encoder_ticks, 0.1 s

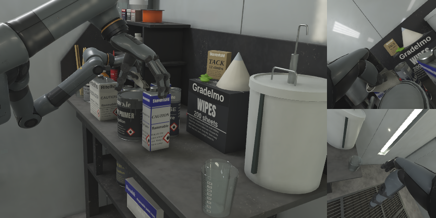R joints 95 37 -52 78 -117 96 -126, 595 38 401, 0 0 -100, 100 0 0, 96, tips 17 -13 122, 29 106 123, 6 107 125, -18 107 121. L joints -19 28 50 128 17 -55 21, 358 680 300, 47 47 -75, -53 -53 -66, 1, tips 17 -29 123, 23 -46 124, 6 -46 124, -14 -43 56. Torso joints 826. Camera 857 -715 598, -25 92 -30, 96 27 3
3134,2471,1462,2931,721,3138,618,96,17,-13,122,29,106,123,6,107,125,-18,107,121,1829,2371,2618,3507,2244,1422,2286,1,17,-29,123,23,-46,124,6,-46,124,-14,-43,56,826

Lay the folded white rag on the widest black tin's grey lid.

3134,2471,1462,2932,721,3138,618,96,17,-13,122,29,106,124,6,107,125,-18,107,121,1826,2343,2603,3496,2227,1456,2277,0,19,-48,117,23,-38,120,6,-38,119,-13,-42,56,826
